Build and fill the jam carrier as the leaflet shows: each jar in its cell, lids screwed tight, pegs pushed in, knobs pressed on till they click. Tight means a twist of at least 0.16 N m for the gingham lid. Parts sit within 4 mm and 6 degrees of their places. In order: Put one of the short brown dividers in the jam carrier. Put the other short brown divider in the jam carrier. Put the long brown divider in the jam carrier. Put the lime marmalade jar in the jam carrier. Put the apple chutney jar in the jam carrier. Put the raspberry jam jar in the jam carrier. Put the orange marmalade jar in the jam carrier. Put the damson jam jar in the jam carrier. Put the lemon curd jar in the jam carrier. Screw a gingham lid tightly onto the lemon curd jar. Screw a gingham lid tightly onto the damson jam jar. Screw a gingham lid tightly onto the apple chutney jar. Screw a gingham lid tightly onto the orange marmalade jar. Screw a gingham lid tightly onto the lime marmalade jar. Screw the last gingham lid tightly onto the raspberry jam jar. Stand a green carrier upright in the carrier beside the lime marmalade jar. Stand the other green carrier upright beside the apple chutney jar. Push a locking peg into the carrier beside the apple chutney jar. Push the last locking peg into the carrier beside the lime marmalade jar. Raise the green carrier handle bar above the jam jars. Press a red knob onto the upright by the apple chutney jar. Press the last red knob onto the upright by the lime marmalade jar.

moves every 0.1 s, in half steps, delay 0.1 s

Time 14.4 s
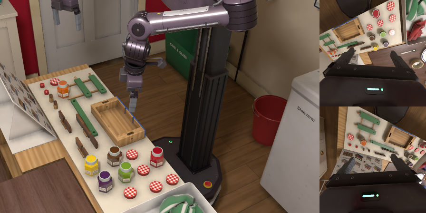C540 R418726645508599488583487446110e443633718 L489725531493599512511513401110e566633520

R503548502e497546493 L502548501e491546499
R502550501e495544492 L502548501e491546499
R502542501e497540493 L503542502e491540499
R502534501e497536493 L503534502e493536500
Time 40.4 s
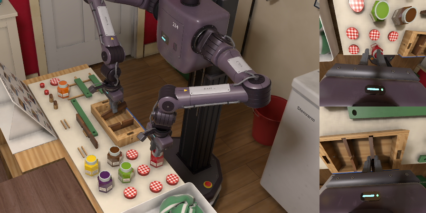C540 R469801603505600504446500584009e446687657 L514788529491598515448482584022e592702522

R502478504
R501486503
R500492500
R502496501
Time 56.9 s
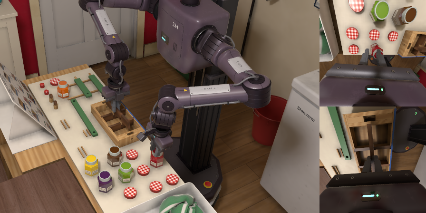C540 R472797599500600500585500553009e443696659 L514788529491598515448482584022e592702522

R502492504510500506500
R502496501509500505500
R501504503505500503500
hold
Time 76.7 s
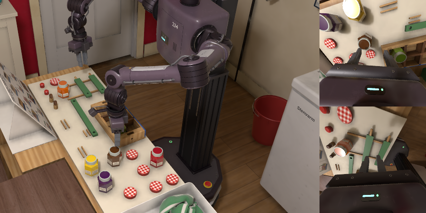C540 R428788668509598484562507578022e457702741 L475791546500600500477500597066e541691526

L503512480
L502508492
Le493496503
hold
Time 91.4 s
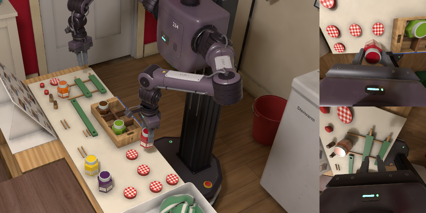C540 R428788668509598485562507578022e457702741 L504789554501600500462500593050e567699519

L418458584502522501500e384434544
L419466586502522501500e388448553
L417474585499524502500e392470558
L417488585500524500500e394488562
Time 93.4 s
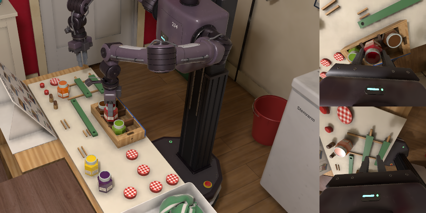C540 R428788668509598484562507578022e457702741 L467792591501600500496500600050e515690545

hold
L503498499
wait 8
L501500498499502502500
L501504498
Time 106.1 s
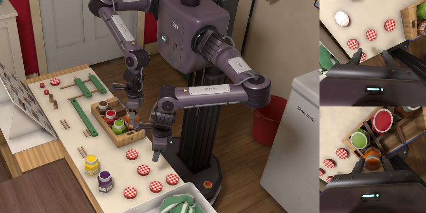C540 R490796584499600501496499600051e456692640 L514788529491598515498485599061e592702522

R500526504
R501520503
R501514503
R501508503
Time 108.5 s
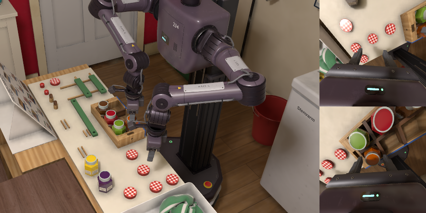C540 R490796585499600501496499600062e455693641 L507785525492599513502487599065e584698520

R460474558497500498500 L404506458489518495500e376468504
R445478579495500497500 L404510458489518495500
R435480591495500497500e451478606 L406512459489516495500
R432482597495500497500e461476617 L417518463490514496500
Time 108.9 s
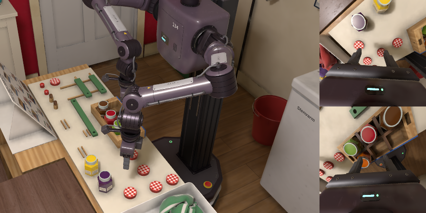C540 R481790596500600498496502600062e447688655 L486787515497600506514494599066e558692521

R434486596498498496500e467488623 L431520467491512499500
R434488596498498496500e478498627 L455518475494510499500e436528517
R432490597495500497500e490500632 L474514484e459528513
R432492597495502497500 L491512495497502501500
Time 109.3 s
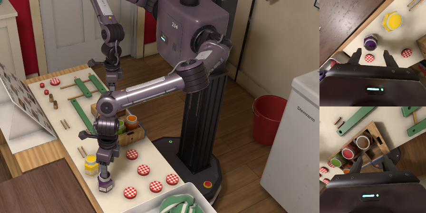C540 R466787617503600494496506600062e439685683 L470791508500600501524499597066e539695526

R432492596497500498500 L497506501
R432494596497500498500 L502502501
R430496595495500497500e533542619 L503500499
R430498595495500497500
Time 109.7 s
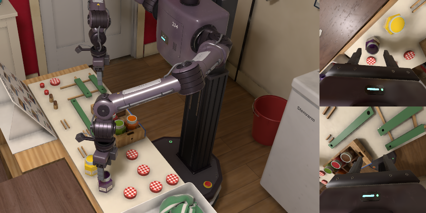C540 R448785641506599490496511599062e444691721 L469793507499600500525500597066e537697527

R432500597497500498500
R436502590497500498500
R443504578497500498500
R458506557
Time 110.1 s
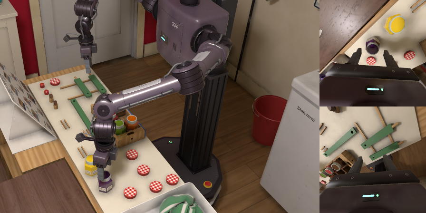C540 R435786659508599486496514599062e453698736 L469793507499600500525500597066e537697527

R474508535500500500500
R487508520
R496504510500500500500
R501502503
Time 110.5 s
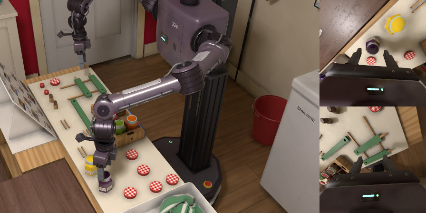C540 R428788668509598485496515599062e457702741 L469793507499600500525500597066e537697527

hold
hold
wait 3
R503496499 L503500499
hold
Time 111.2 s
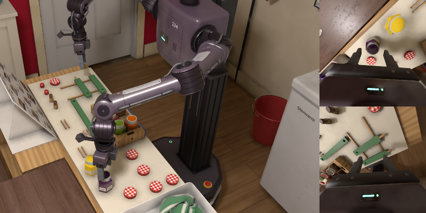C540 R428788668509598485496516599062e457702741 L469793507499600500525500597066e537697527

L504498500
L504498500
hold
L502502501
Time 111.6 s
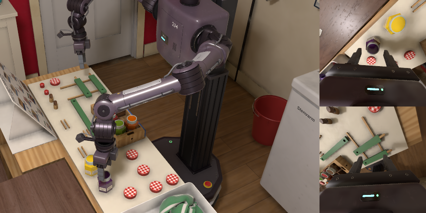C540 R428788668509598485496516599062e457702741 L469793507499600500525500597066e537697527

L502522501
L503544502501500498500
L503552502
L502544501
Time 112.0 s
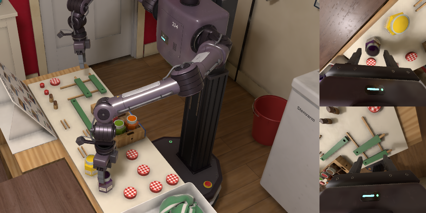C540 R428788668509598485496516599062e457702741 L469799507500600500525500597066e535700527

L503530499
R503498499 L504516500
hold
L502500501
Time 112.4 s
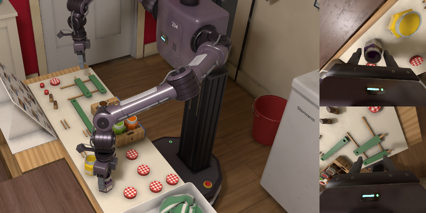C540 R428788668509598485496516599062e457702741 L469806507500600500525500597066e534704527

L502498501500500500460
L502498501500500500460
L502498501500500500460
hold
L503498499499500502460
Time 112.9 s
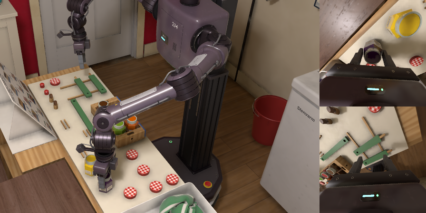C540 R427788668509598485496516599062e457702741 L469806507501600500525500597051e533704527

L503498499499500502490
L503500499500500500490
L503500499500500500490
hold
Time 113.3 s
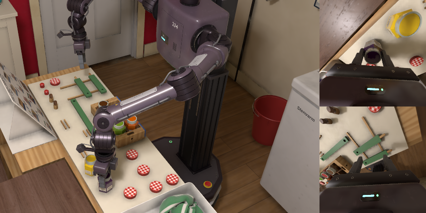C540 R428788668509598485496516599062e457702741 L469806507500600500525500597050e534704527

hold
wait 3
L502478504
L504456512
L508436537500496500500
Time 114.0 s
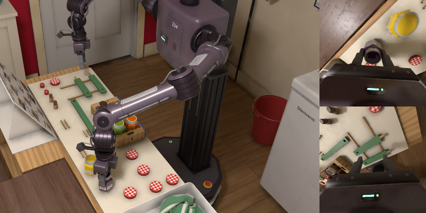C540 R427788668509598485496515599062e457702741 L469803508500600500525500597050e534703527

R503498502 L512428568500494500500
L513430590500492500500
L515442603500490500500
L517452611501490498500
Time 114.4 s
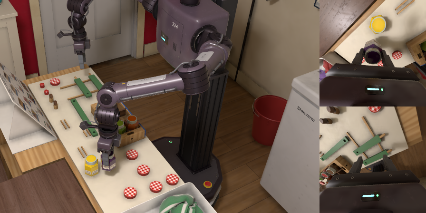C540 R428788668509598485496516599062e457702741 L471789524500600499520501598050e541695525

L517460614503490499500e499476506
L516466615502490501500e486466515
L518470616500490500500e477470519
L517476618501490498500e468468525
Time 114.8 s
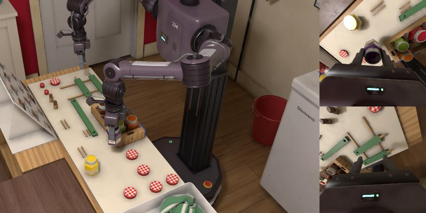C540 R427788668509598485496515599062e456701741 L474781549500600500512500599050e542689526

L517482618503490499500e464470527
L519488619500490500500e456484529
L520494617500490500500e448496531
L518506616501490498500e439508535
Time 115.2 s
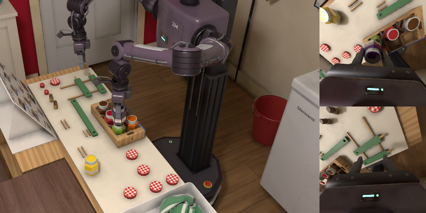C540 R427788668509598485496516599062e456702741 L478778575500600499504501600050e534683532

L517520611502490501500e436516540
L514536588502492501500e443520540
L511546563502494501500
L508546533
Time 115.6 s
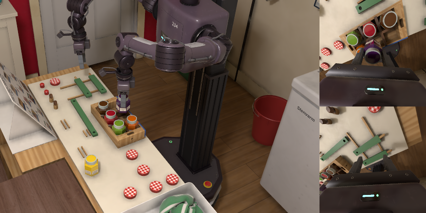C540 R427788668509598485496516599062e456701741 L480784597500600500498500600050e521686540

L505538510
L503524499
L501512498500500500500
hold
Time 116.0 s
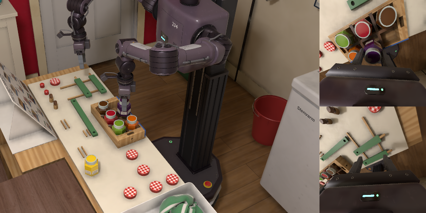C540 R427788668509598485496515599062e456701741 L481792600500600500497500600050e516691543

hold
hold
hold
hold
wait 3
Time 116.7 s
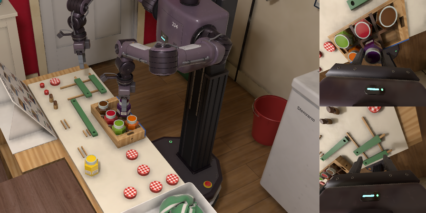C540 R427788668509598485496516599062e456702741 L481792600500600500497500600050e516692543

hold
L503502499
L503504499
L503510499
L503514499
L503520499
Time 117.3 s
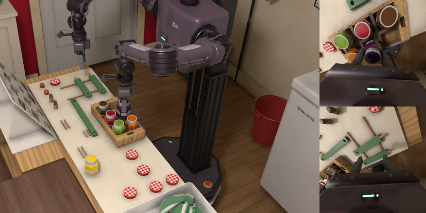C540 R427788668509598485496516599062e456702741 L481794600500600500497500600050e516693543

L503524499
L503526499
L503524499
L503520499
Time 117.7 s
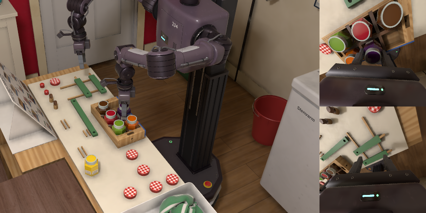C540 R427788668509598485496516599062e456702741 L481799600500600500497500600050e514696543

L503514499
L502508501
L502504501
hold
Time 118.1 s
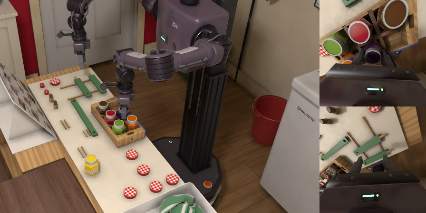C540 R427788668509598485496516599062e456702741 L481803600500600500497500600050e514698544

hold
L503500499502500501514
L503500499502500501511
hold
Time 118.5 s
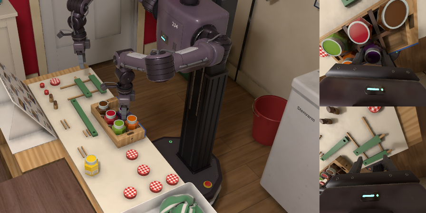C540 R427788668509598485496516599062e456702741 L481803600500600501497499600050e514699543

hold
hold
hold
L503500499
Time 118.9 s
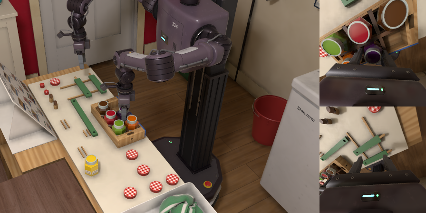C540 R427788668509598485496516599062e456702741 L481803600500600501497499600061e514699543

hold
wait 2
L503478499
L503456499500500500505
L500452496
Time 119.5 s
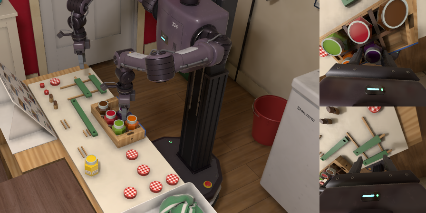C540 R427788668509598485496516599062e456702741 L481800600500600501497499600061e515696543

L500458488
L490464463500506500500
L478470437500512500500e530470481
L468478410500514500500
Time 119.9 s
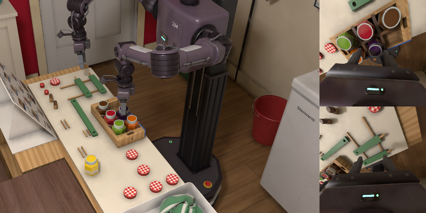C540 R428788668509598485496516599062e456702741 L479792596500600501499499600066e518692540

L463484395500516500500
L462490390499518502500
L461494387497520501500
L461496387498518499500
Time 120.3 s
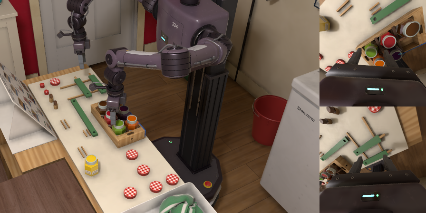C540 R427788668509598485496516599062e456702741 L471789574500600501511499599066e527688535

L462498390500518500500
L462504390499518502500
L462506390499518502500
L465510396499518502500e479520508
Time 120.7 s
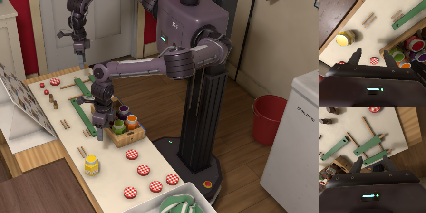C540 R427788668509598485496516599062e456702741 L462789549500600500525500597066e529688533

L469512409499516502500e474534508
L479514435500512500500e477536507
L487512459499508502500e479528508
L495510481
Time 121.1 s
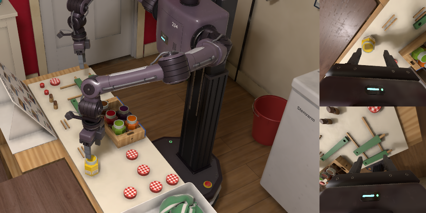C540 R427788668509598485496516599062e457702741 L455792530500600501536499593066e525694535

L500508493
hold
hold
hold
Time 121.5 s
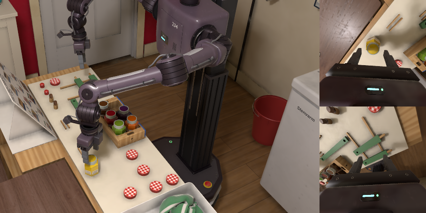C540 R427788668509598485496516599062e457702741 L454794527499600500538500593066e524696535

L503522499501504498500
L503544499499506497500
L503552499
L503546499
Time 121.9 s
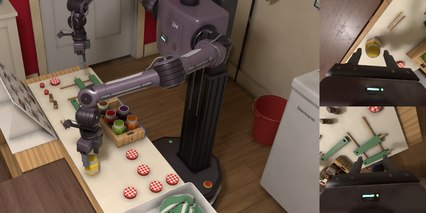C540 R427788668509598485496516599062e457702741 L454800527501600500540500592066e522698536

L504530500e497532498
L504514500e498526496
Re494502494 L504504498
L503500499
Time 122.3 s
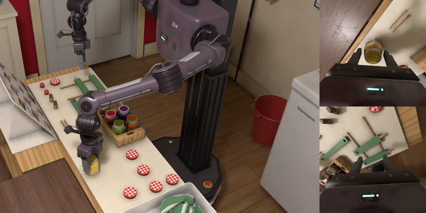C540 R427788668509598485496516599062e457701741 L454806526501600500540500592066e521704536

hold
L502498501502500501460
L503498499502500501460
L504498500500500500460
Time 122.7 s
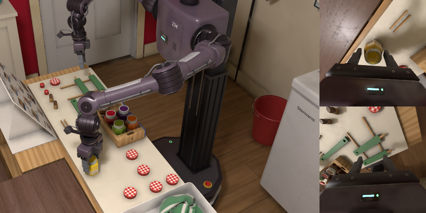C540 R427788668509598485496516599062e457702741 L454806527501600500540499592066e521705536

hold
L503500499499500502460
L503500499499500502490
L503500499500500500490
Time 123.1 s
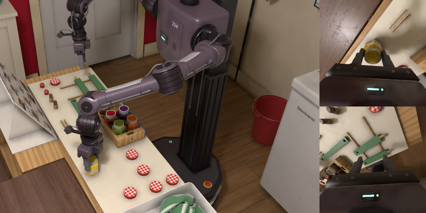C540 R428788668509598485496516599062e457702741 L454806527500600500540500592050e521705535

L503500499500500500490
hold
hold
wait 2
L503482502
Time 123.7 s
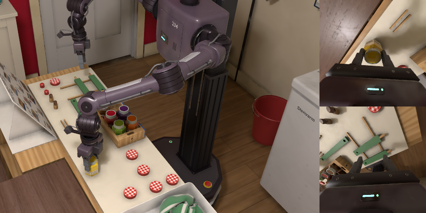C540 R427788668509598485496516599062e456702741 L454806527501600500540500592050e521705535

L504462512500498500500
L509444536500494500500
L517438564500490500500
L521440588500488500500
